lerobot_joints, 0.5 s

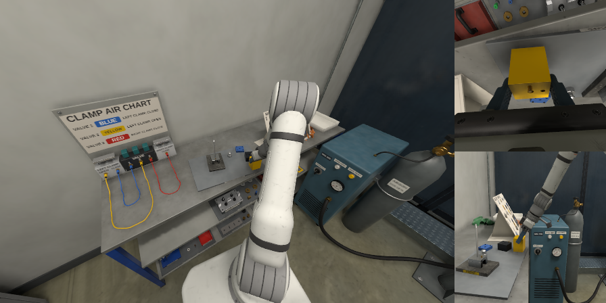R joints 38 34 115 70 18 -101, 546 -295 74, 49 -2 -87, 3 100 0, 56. Torso joints 548. Camera 2 117 727, 69 -29 -66, -39 -92 0
{"j1.pos": 37.7, "j2.pos": 33.9, "j3.pos": 115.4, "j4.pos": 69.5, "j5.pos": 17.6, "j6.pos": -100.9, "grip.pos": 51, "t1.pos": 548.1}

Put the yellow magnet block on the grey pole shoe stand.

{"j1.pos": 35.9, "j2.pos": 26.4, "j3.pos": 112.6, "j4.pos": 48.2, "j5.pos": 28.5, "j6.pos": -87.6, "grip.pos": 42, "t1.pos": 548.4}
